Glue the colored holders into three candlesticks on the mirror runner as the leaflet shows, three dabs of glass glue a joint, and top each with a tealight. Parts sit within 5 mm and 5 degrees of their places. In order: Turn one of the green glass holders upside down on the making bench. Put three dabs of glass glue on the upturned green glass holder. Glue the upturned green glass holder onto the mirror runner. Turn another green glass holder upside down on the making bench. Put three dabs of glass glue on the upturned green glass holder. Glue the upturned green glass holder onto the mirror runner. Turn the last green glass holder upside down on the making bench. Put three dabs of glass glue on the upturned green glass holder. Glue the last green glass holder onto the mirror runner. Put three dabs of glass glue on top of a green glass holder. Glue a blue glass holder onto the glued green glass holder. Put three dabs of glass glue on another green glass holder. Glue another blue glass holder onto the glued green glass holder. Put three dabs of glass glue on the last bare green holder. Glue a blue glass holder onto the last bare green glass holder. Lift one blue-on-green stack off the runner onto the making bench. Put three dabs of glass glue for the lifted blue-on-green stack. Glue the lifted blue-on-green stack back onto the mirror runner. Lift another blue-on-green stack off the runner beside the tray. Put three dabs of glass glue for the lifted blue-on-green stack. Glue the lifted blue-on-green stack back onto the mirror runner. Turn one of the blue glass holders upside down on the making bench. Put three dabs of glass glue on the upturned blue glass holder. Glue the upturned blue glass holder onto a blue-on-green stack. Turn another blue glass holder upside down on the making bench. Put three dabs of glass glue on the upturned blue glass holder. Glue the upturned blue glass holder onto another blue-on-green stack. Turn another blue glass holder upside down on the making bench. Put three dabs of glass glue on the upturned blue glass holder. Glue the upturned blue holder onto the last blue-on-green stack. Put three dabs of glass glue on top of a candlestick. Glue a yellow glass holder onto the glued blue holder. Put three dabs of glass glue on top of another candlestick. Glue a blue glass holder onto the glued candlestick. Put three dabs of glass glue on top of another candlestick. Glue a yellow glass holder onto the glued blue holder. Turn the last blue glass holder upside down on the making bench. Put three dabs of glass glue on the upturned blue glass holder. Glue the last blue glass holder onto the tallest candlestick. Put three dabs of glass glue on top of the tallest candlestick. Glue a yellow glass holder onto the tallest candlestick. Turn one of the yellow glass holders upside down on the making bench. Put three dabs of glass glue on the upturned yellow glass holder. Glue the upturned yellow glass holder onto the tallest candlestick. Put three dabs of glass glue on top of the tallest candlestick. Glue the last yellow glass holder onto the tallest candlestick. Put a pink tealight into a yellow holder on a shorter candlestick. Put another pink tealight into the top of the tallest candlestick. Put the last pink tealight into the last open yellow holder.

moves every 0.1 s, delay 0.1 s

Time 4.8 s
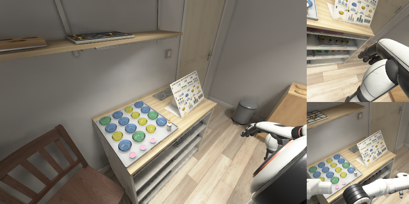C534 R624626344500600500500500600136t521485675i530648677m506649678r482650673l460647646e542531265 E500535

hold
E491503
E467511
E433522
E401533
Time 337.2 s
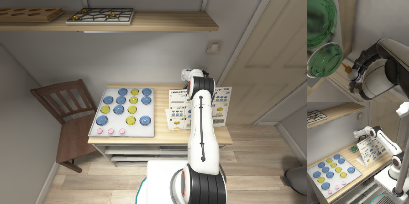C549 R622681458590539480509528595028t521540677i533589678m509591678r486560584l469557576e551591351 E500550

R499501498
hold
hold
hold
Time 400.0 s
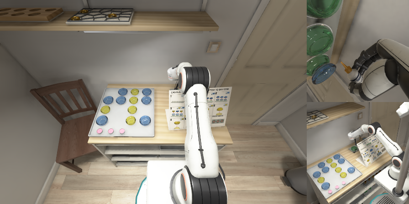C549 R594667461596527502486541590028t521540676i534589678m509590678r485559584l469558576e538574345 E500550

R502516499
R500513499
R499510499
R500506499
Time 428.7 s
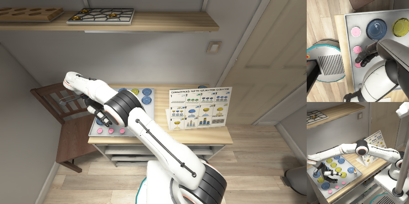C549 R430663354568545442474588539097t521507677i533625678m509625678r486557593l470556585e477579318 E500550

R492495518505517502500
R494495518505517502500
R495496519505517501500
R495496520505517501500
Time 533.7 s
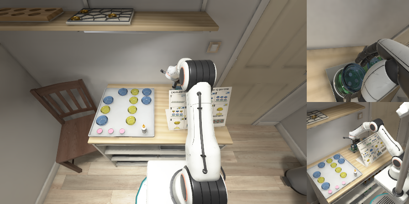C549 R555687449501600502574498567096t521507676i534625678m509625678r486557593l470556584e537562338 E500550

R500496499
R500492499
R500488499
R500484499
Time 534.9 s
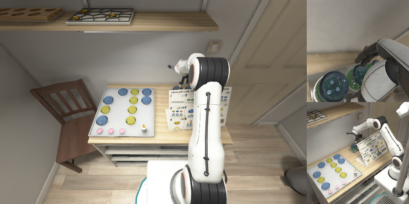C549 R569676449500600500569500572096t521507676i534625678m509625678r486557594l470556585e543557334 E500550

R529501499500496500500
R523502499500497500500
R517503500
R510504500501499500500
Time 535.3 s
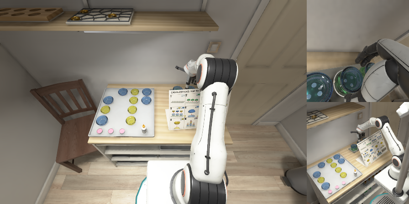C549 R581678449500600499565501576096t521507676i534625678m509625678r486557594l470556585e549558334 E500550

R504503500
R501502499500500500500
hold
hold
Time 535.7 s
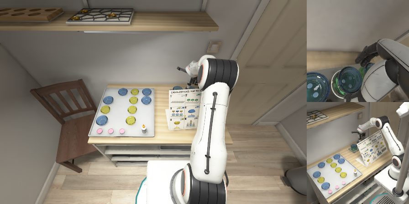C549 R583679450499600500564501577096t521507676i534625678m509625678r486557594l470556585e551559335 E500550

hold
R500502499
R500504499
R500507499
R499509499
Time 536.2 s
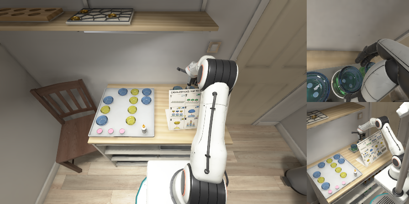C549 R583681450500600500564501577096t521507676i534625678m509625678r486557594l470556585e551560335 E500550

R500510498
R500508498501500499500
R501506498
R500505499
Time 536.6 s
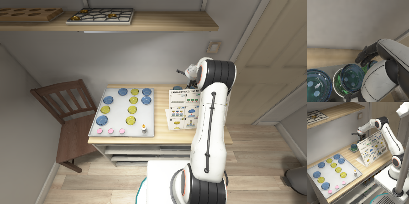C549 R583685449500600500564500577096t521507676i534625678m509625678r486557594l470556585e551562337 E500550

R500503499
R500502500
hold
R500499499
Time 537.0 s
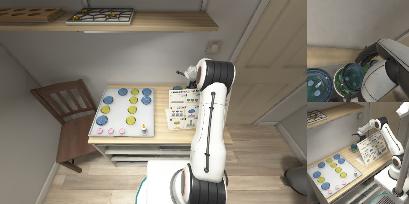C549 R583687450500600500564500577096t521507676i534625678m509625678r486557594l470556585e551563337 E500550

hold
hold
Rt500504500i500499500m500497500
Rt500506500i500496500m500495500
Rt500506500m500495500
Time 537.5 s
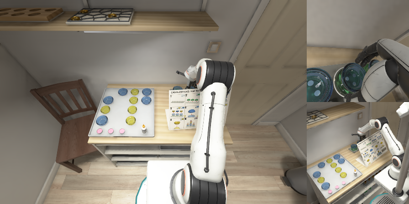C549 R583686449500600500564500577093t521509676i533624678m509624678r486557594l470556585e551563337 E500550

Rt500505500i500496500m500495500
Rt500505500i500496500m500495500
Rt500505500i500496500m500495500
Rt500499500i500496500m500495500
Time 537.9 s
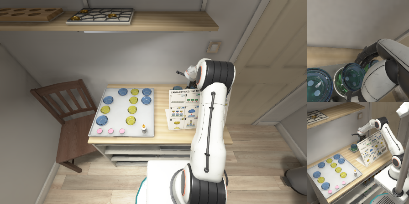C549 R583686449500600500564500577081t521515676i533618678m509617678r486557594l470556585e551563337 E500550

Rt500504500i500499500m500498500
Rt501513500i500495500m500495499r500501497l500500497
Rt501522498i499492499m500491498r500500496l501500496
Rt501524498i499490499m499489498r500500496l501501496
Rt501524497i499488499m499488498r500500496l501501496
Rr500500496l501501496
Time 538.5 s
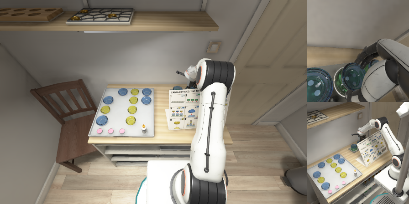C549 R583687449500600500564500577078t521517677i533617678m509616678r486557590l470556581e551563337 E500550

Rm500488498r500501496
Rr500501496l500501497
hold
Rr500501496l500501497
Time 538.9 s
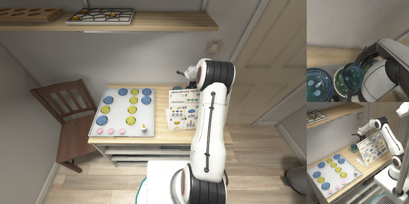C549 R583687449500600500564500577078t521517677i533617678m509616678r486558585l471557577e551563337 E500550

hold
Rr499501497l500501498
R500497500
Rr499502498l499501499
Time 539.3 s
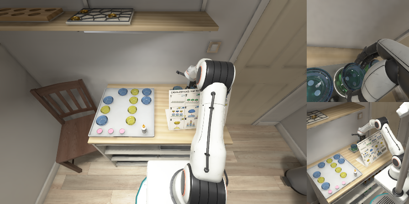C549 R583686449500600500564500576078t521517677i533617678m509616678r486559581l469559573e551563337 E500550

R500496499
hold
R500495500
hold
hold
R500494500
hold
R500499499
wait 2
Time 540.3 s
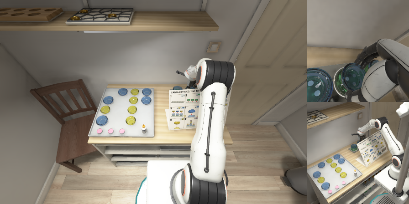C549 R583686449500600500564500577078t521517677i533617678m509615678r485560579l468559573e551563337 E500550

hold
hold
hold
R500498499500501500500
R500498499500502500500t502528496i499487499m500486497r500501500
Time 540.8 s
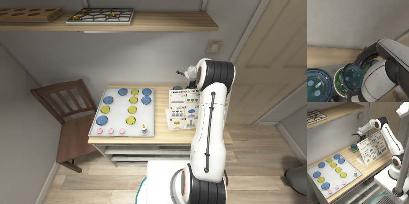C549 R583686449500600500565500576078t521517677i534617678m509615678r485560579l468559573e551563337 E500550

R500498499500502500500t502529496
R500498499500502500500i499486499
R500498499500503500500t503529496
hold
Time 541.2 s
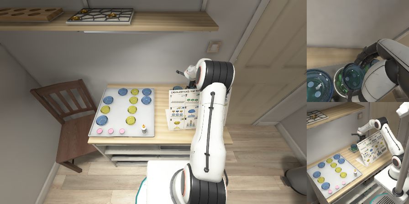C549 R583686449500600500567500575077t520517677i534616678m509615678r486561580l468559573e551563338 E500550

R500498499500503500500
R501498499500503500500t506529496i498487499
R501498498500503500500
R501498498500503500500
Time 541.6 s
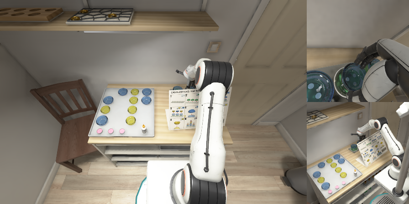C549 R583686449500600500569500573077t518517676i534616678m510615678r486561580l468559573e550563338 E500550

R501498499500504500500
R501498499500504500500t508529496
hold
R500498499500503500500
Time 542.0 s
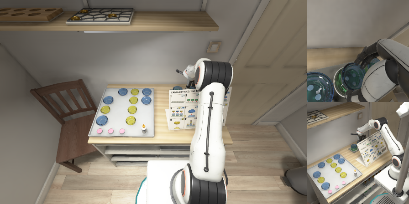C549 R583686449500600500571500570077t523517677i534617678m509615678r486561580l468559573e550564338 E500550

hold
hold
hold
R500498499500501500500t501530496
hold
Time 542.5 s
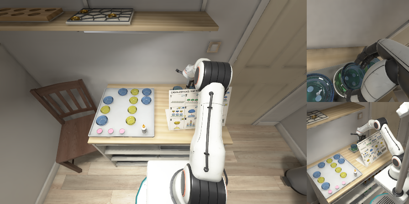C549 R583686449500600500573500569077t524517677i534617678m509615678r486561580l468559573e550564338 E500550

hold
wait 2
Rt500529496
R499497499
hold
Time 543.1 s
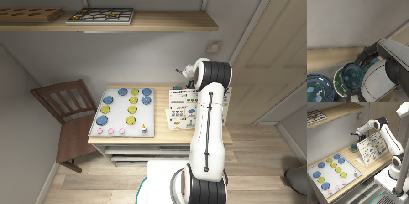C549 R583686449500600500573500568077t523517677i534617678m509615678r486561580l468559573e550564339 E500550

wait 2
Rt501526497i498487499m500488498
R500497499t500524497i498489499m500489498
R500494499t500523497
R500491499t500522497i499490499m501490498
R500486499t500521498
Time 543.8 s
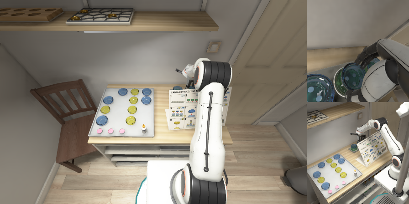C549 R582686449500600500573500568077t522517677i533617678m508615678r486561580l468559573e550564338 E500550

R500481498t500520498m501491498
R500477498i499491499
R500477499t501520498
R500477499
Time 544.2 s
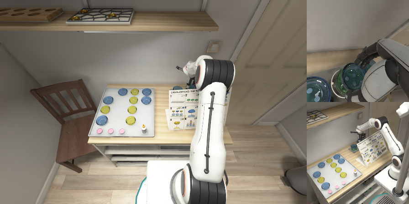C549 R582679449500600500573500568078t521517677i534617678m509615678r486561580l468559573e549560336 E500550

R500477499
R496479498
R490482498500499500500
R479488497
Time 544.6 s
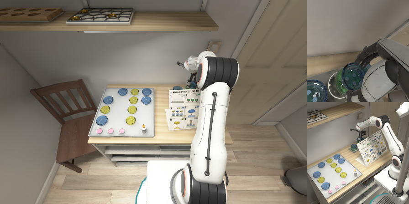C549 R582670449500600500573500568078t521517677i534617678m509615678r486561580l468559573e548556333 E500550

R470492497500498500500
R464495496
R461496494500498500500
R460498492500498500500
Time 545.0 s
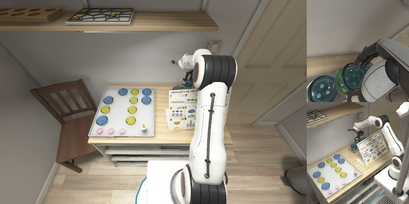C549 R570667448500600500572500570078t521517677i534617678m509615678r486561580l468559573e544553330 E500550

R462500491500498500500
R462500490500498500500t501519498
R462499489499497501500
R461501488499497501500
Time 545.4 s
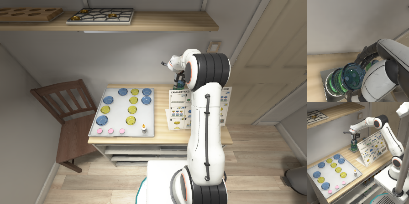C549 R553667445501600501569499572078t521517677i534617678m509615678r486561580l468559573e537551328 E500550

R464503488
R463506487500498501500
R463508487500497501500
R464510487
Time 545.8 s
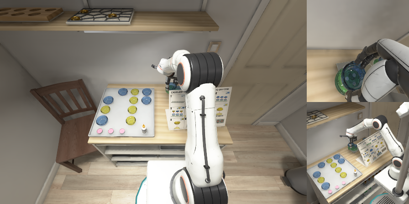C549 R536669440501600501567499574078t521517677i534617678m509615678r486561580l468559573e531549325 E500550

R469511488499498500500
R477513490
R486514493500499501500
R493516496
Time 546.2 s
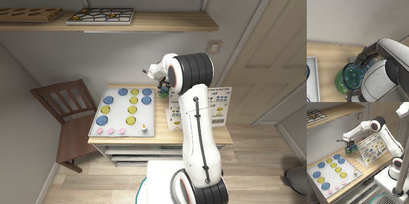C549 R523675435501600500565499576078t521517677i534617678m509615678r486561580l468559573e525550325 E500550

R498517498
R500516499
R501513500
R501510499
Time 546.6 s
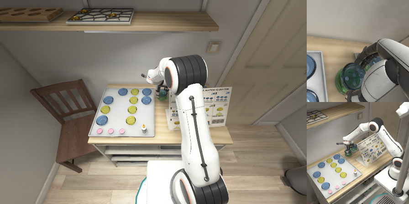C549 R520683434500600500564500577078t521517677i534617678m509615678r486561580l468559573e523553328 E500550

R501508499
R501505499
R501503499
hold
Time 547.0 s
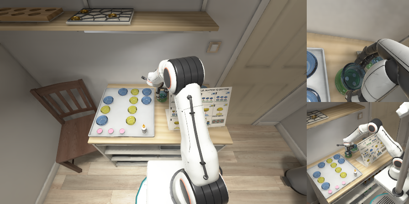C549 R520687434500600500564500577078t521517677i534617678m509615678r486561580l468559573e523556330 E500550

hold
hold
hold
Rt502519498i498491500
R501499499
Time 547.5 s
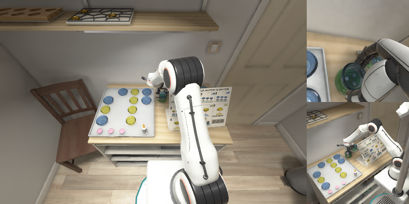C549 R520688434500600500564500577078t521517677i534617678m509615678r486561580l468559573e523556330 E500550

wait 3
R501498499
R501499499
R501500499
R501501499
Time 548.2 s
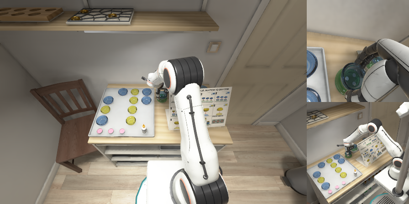C549 R520688434500600500564500577078t522517677i533617678m509615678r486561580l468559573e523556331 E500550

R501501499
R501501499
R501501499
hold
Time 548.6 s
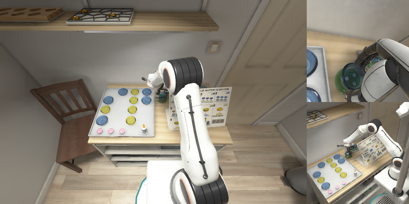C549 R520689434500600500564500577078t522517677i533617678m509615678r486561580l468559573e523557331 E500550

R501498499
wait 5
Rt500518498m500492498
R500499499t500509500i499496500m500496500
Rt500499500i500501500m501500500
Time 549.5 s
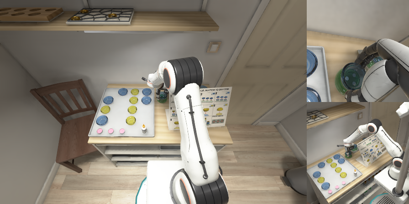C549 R520689434500600500564500577078t522517677i533617678m509616678r486561580l468559573e523557331 E500550

Rm500501500
Rt500499500i500501500m500501500
Rt500498500i500502500m500502500
Rt500497500i500503500m500503500
Rt500492500i500508500m500508500r500500504l500500503
Rt500494500i500505500r500499506l501497507
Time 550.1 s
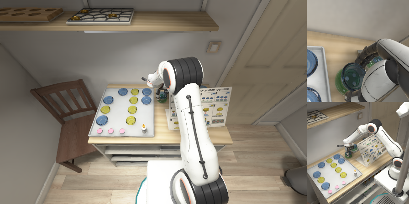C549 R520689435500600500564500577085t522513677i533620678m509619678r486561580l468559573e523557331 E500550

Ri500502500m500504500r500498505l502495506
Rr500497508l501498506
Rl500501504
Rr500501504l500501504
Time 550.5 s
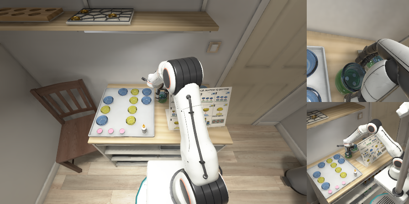C549 R520689435500600500564500577096t522508677i533625678m509625678r486559587l469555580e523557331 E500550

Rr500500503
hold
Rl501499501
Rr500499501
hold
R501498499
R501495499
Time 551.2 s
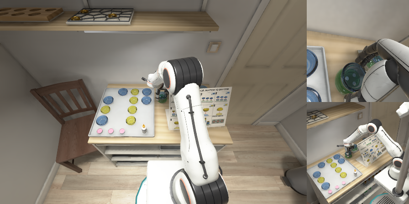C549 R520689435500600500564500577096t522507677i533625678m509625678r486557594l470555585e523557331 E500550

R501491499
R501487500
R500484499499499500500
R499482498499498500500
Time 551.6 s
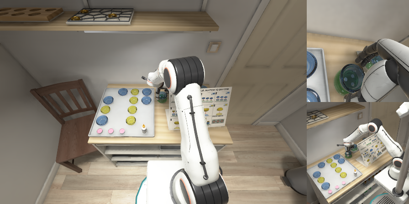C549 R520686435500600500564500577096t522507677i533625678m509625678r486557594l470555585e523555330 E500550

R497483495499496499500
R494487492498492498500
R490491489497488498500
R487493487497486498500
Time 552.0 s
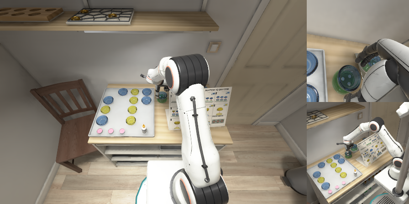C549 R519680433502600498559500581096t522507677i533625678m509625678r486557594l470555585e524551326 E500550

R486495485497484497500
R486496484496484497500
R486495485496484497500
R487495485496483497500
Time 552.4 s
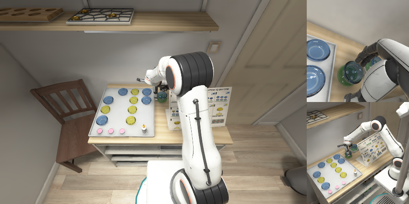C549 R513678427508600494538502592096t522507677i533625678m509625678r486557594l470555585e523547321 E500550

R487495485496484497500
R487495484496484497500
R488494484497484497500
R489494484498483497500
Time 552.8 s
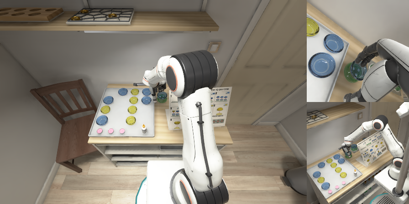C549 R507676420515599492514506599096t522507677i533625678m509625678r486557594l470555585e523544317 E500550

R489494484498483497500
R489493484498484497500
R489493485499484496500
R489494484499483496500
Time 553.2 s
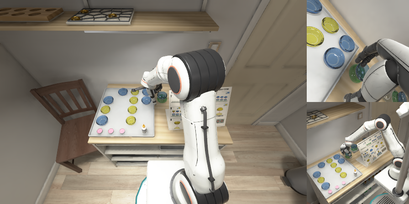C549 R502673414523597494489508599096t522507677i533625678m509625678r486557594l470555585e524540311 E500550

R490494485498484496500
R491494485498484496500
R491493486499484496500
R492493486500484495500
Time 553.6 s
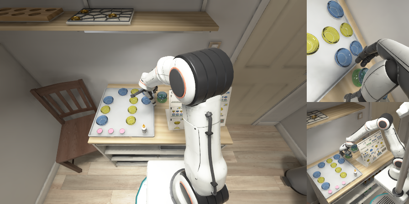C549 R498670408531595500465512593096t522507677i533625678m509625678r486557594l470555585e524538306 E500550

R492491487500484495500
R493490487499485494500
R495488488497488494500
R496488489495490493500
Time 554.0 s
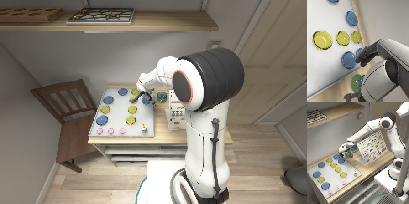C549 R494667404538592508445515582096t522507677i533625678m509625678r486557594l470555585e525535301 E500550

R497488490493495494500
R498489491490502495500
R498492492488507496500
R497494492487510498500
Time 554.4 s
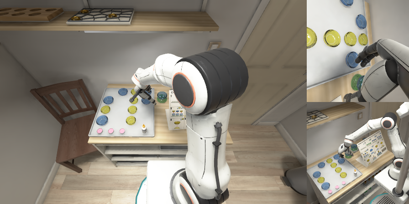C549 R493662399546589503440529575096t522507677i533625678m509625678r486557594l470555585e524534300 E500550

R496495491487512499500
R495496490487513499500
R493497490487513499500
R490497488487513500500
